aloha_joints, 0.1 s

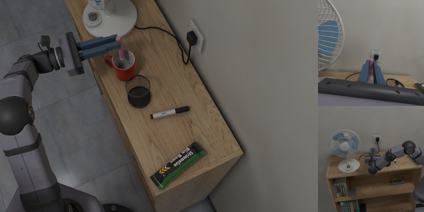R joints -35 39 95 -92 87 -46, 603 43 1269, 62 -79 0, -79 -62 0, 16. Torso joints 930. Camera 80 -293 2202, 36 13 -92, 33 -94 0
[-0.603, 0.674, 1.665, -1.611, 1.526, -0.800, 0.12, 0.930]

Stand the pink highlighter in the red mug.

[-0.604, 0.765, 1.667, -1.614, 1.529, -0.707, 0.00, 0.930]
